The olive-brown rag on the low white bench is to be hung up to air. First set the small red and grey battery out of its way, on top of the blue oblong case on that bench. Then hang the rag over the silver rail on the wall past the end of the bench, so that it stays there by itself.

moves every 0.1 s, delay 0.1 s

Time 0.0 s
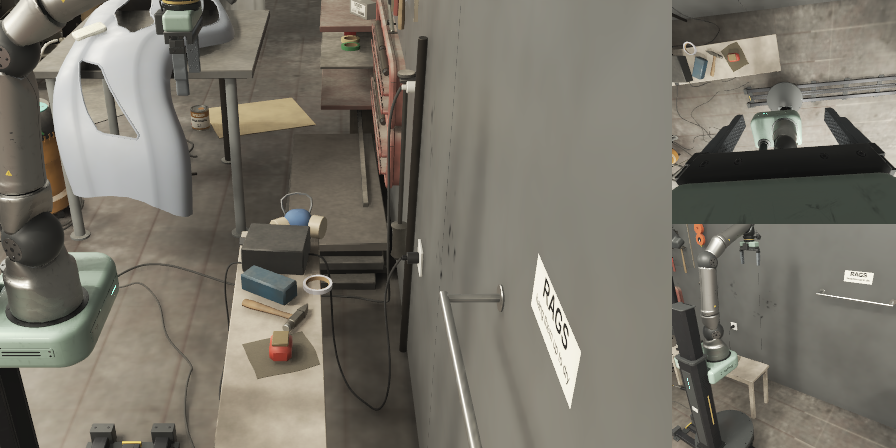C530 R437618579500600500500500400110e359605585

hold
B500504500
B500516500
B500531500
B500544500
B500552500
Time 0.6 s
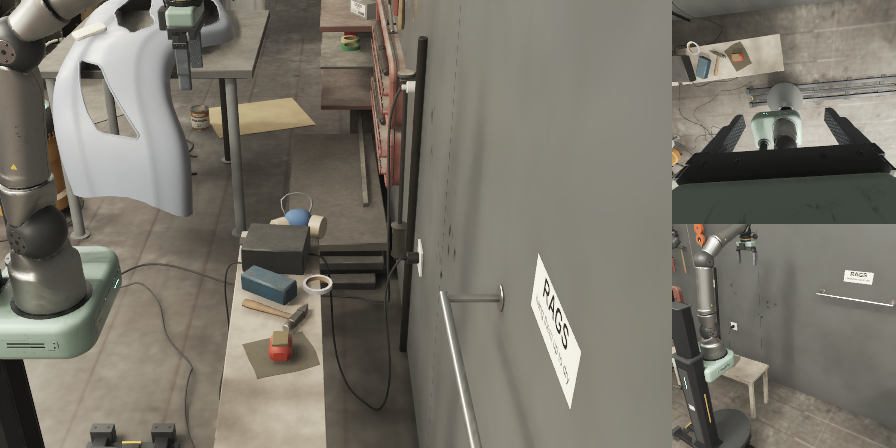C530 R437618591500600500500500400110e359605597

B500556500
B499554500
B499547500
B501536500
B500522500
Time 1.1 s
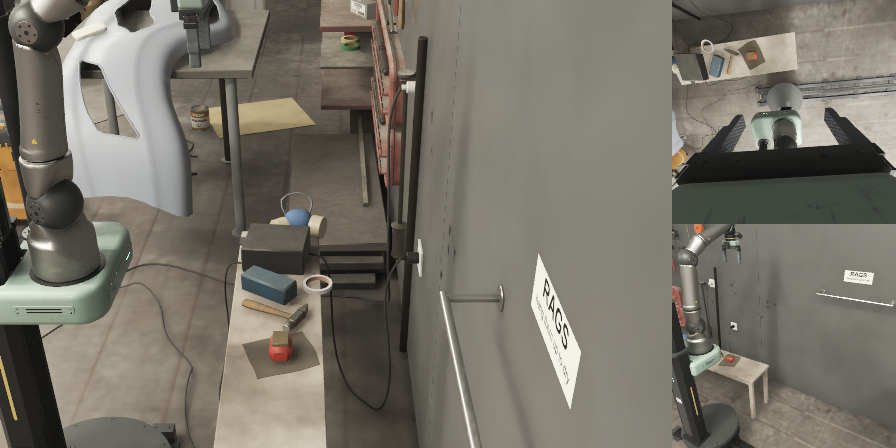C530 R437618619500600500500500400110e359605625

hold
hold
hold
hold
hold
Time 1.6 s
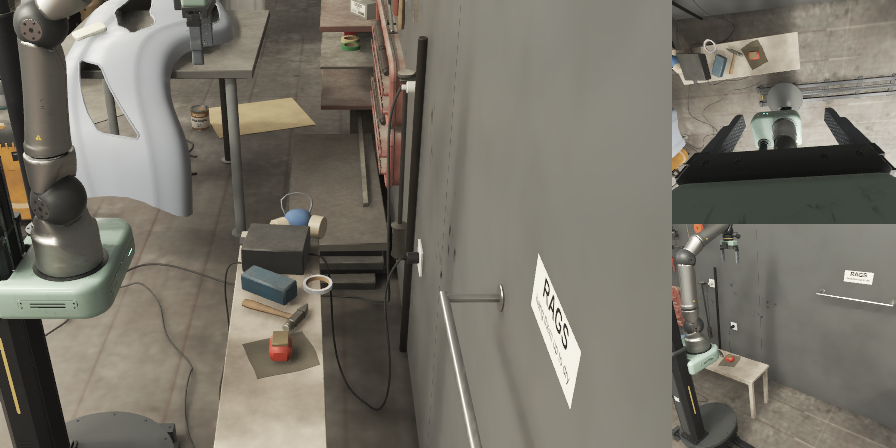C530 R436618620500600500500500400110e358605626

hold
R502512505500504500500
R504525511500508500500
R506536515500510500500
R507543517500512500500
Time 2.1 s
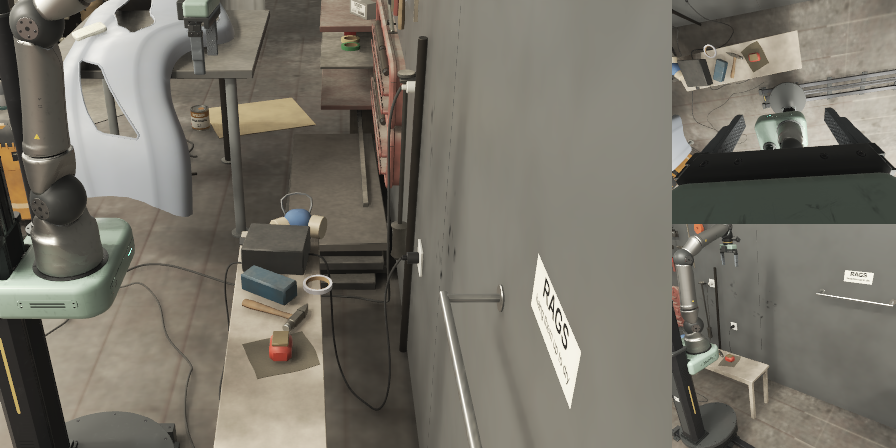C530 R438628624500600500490500401110e355605629

R508547519500514500500
R508547521500515500500
R508547521500514499500
R508547520500514499500
R508548520500514500500
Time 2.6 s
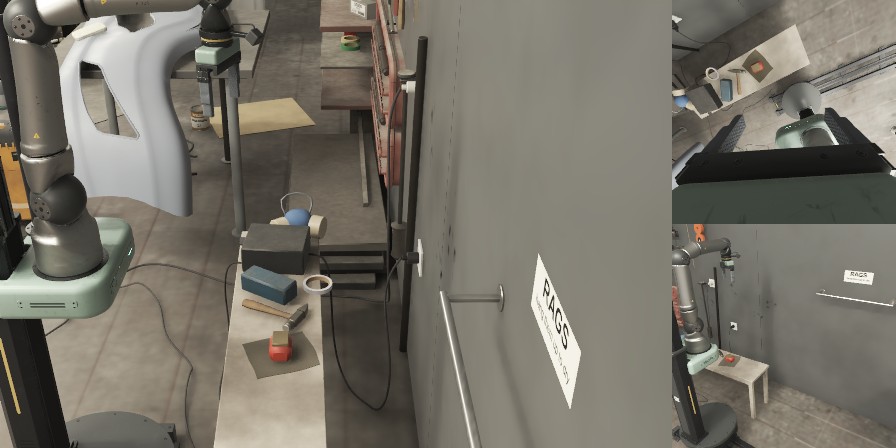C530 R443655636500600500463500407110e353605630

R508548519500514500500
R508548519501514499500
R508547520501514499500
R509547520500514500500
R508547520500514500500
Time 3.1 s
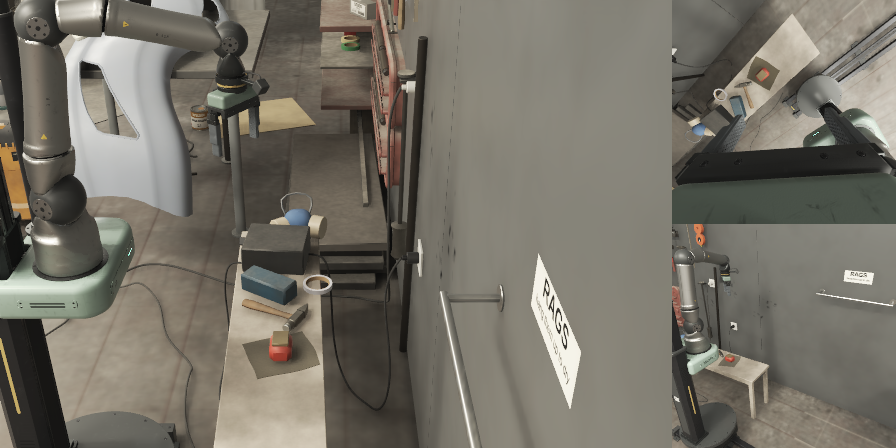C530 R447682647500600500439500421110e361605628

R508548520500514500500
R508548520500514499500
R508548520500514499500
R508547520500514500500
R509548520500515500500e538512497
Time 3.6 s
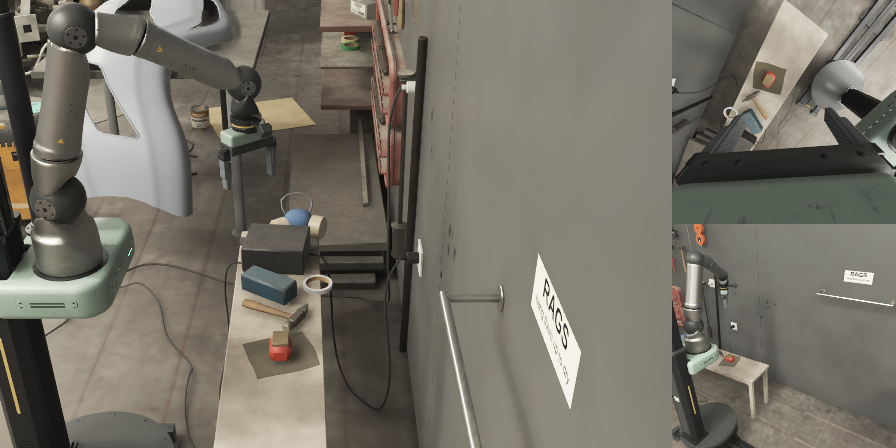C530 R452710658499600499419499441110e379609626

R508548519501515499500
R508547519501514499500
R508547520500514500500
R508549519500514500500
R508548518500514499500
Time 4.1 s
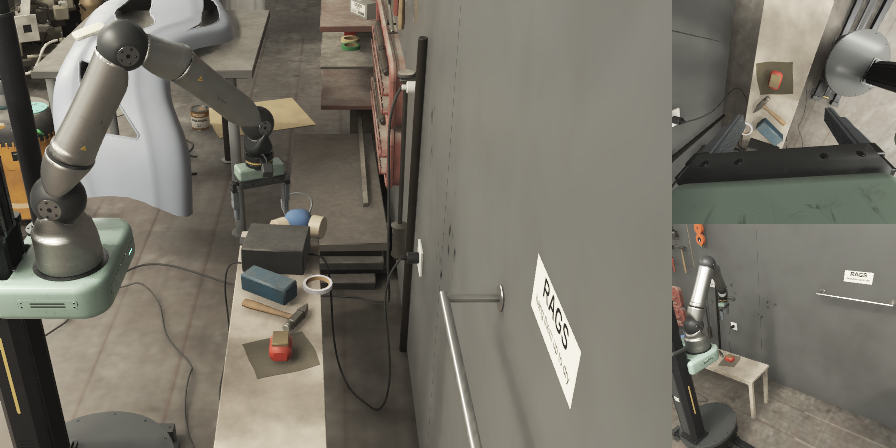C530 R456737669499600500406499466110e400619630

R507548517500514499500
R506550515500515499500
R506550513500515499500e530528521
R506550512500513500500
R505551510500509500500
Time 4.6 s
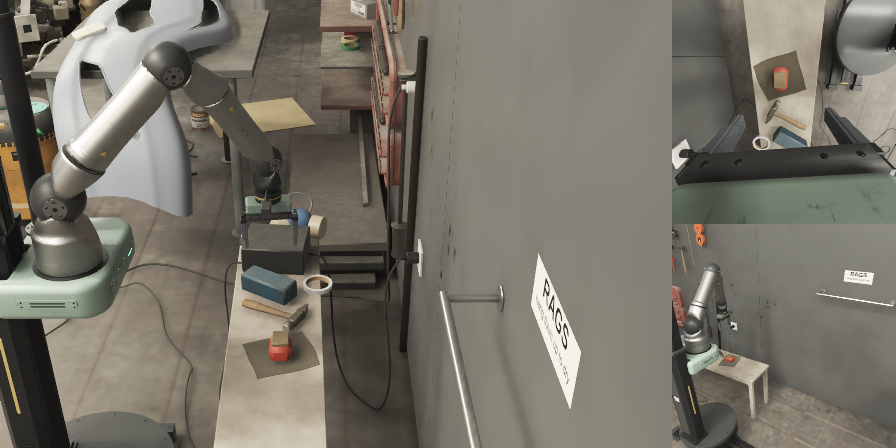C530 R459765677499600500400499493110e418634643

R504551510500505499500
R503552508
R503552507
R503551505
R502552504e518541513
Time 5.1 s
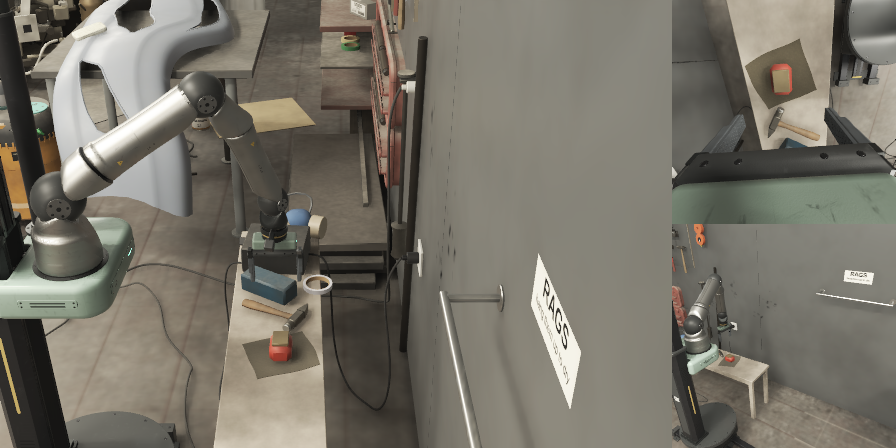C530 R461795682500600500400500498110e430655655

R501550502
R500546501
R500537501
R500527500
R500514500
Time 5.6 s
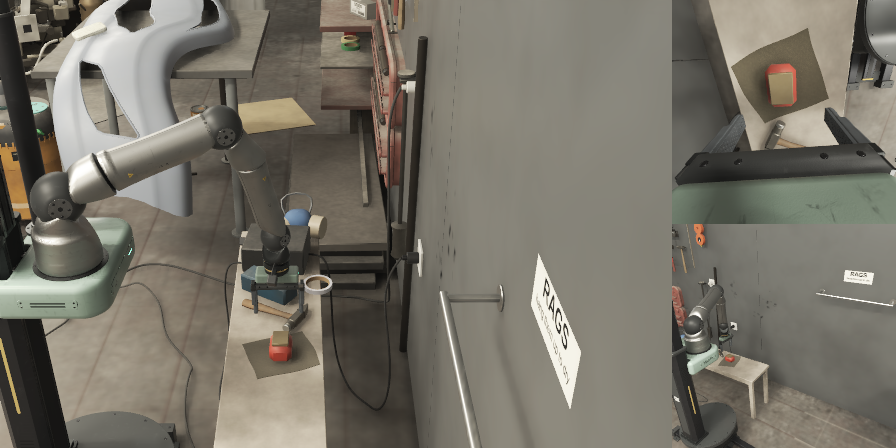C530 R461818682500600500400500497110e436675661

R500504500
hold
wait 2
R500500500500501500500
R500506498500501500496
R501518495
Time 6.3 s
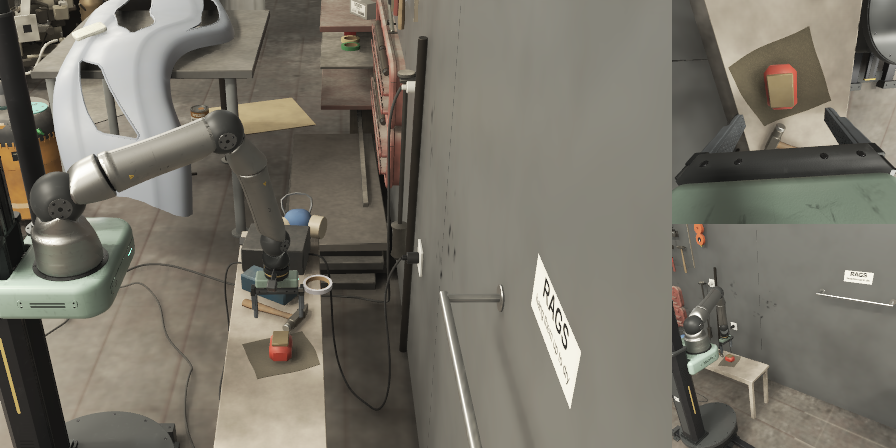C530 R461819682500600500400500498110e436677661

R501529492500501500495
R501536490
R501536492501501500500
R501531495
R501525498
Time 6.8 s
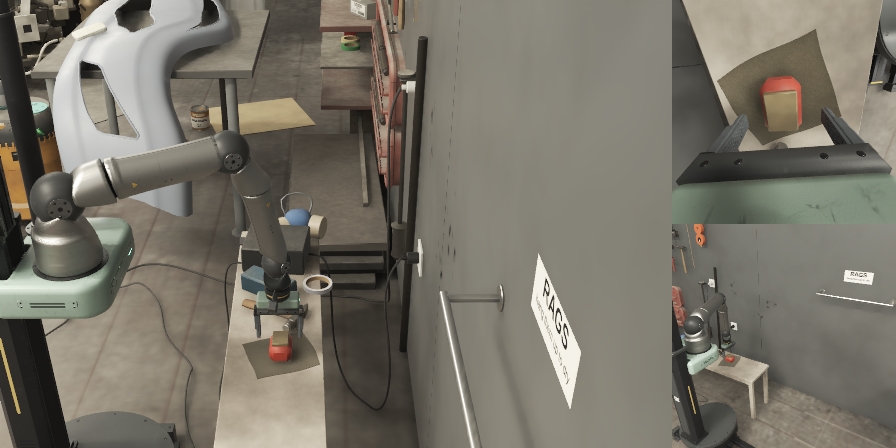C530 R462836678500600500400500500101e439693660

R500519499
R500512500
R500505500
R500501500
R500500500500500500460
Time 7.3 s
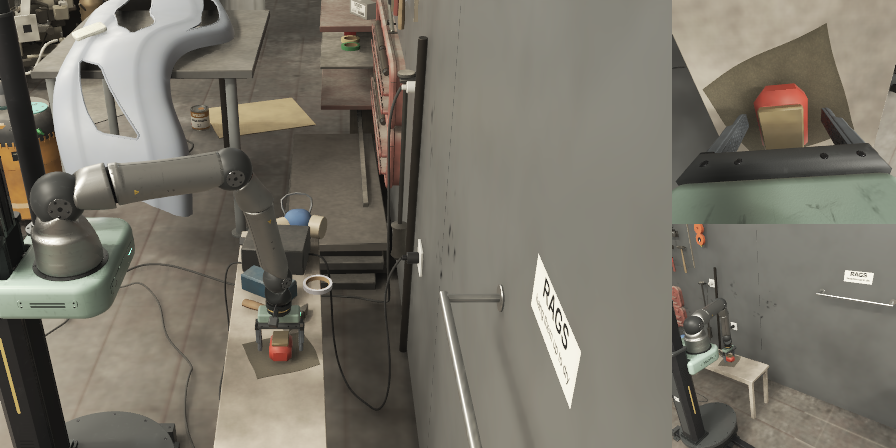C530 R462843678500600501400500500101e440699661

R500500500500500500460
R500500500500500500460
R500500499500500500484
R499498499
R499487500
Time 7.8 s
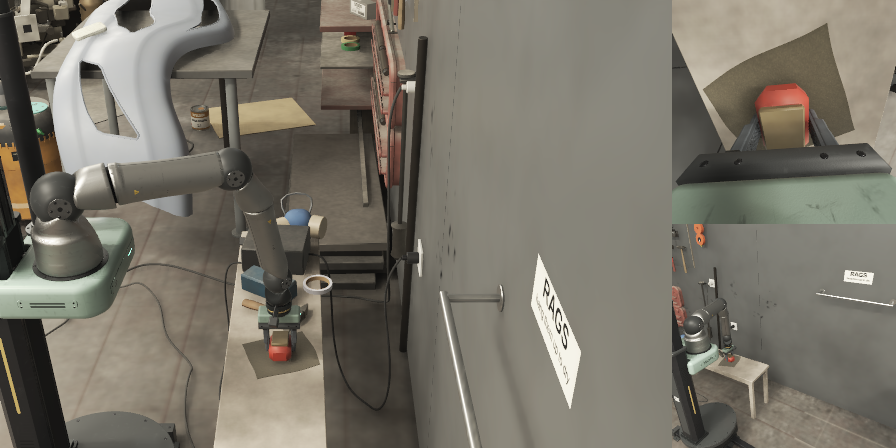C530 R462843678500600501400500500060e440698660

R500472501e500474497
R501459505e498462496
R499454510
R496458519499496500500
R495467526499491500500
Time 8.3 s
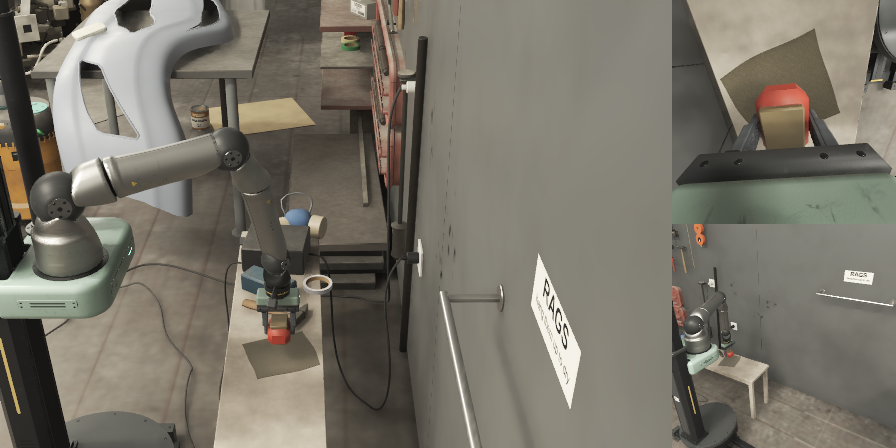C530 R462825681500600501400500499060e437679661

R494479532500486501500
R493487536500483501500
R492494542500482500500
R491498546500482500500e493508518
R491500547500482500500
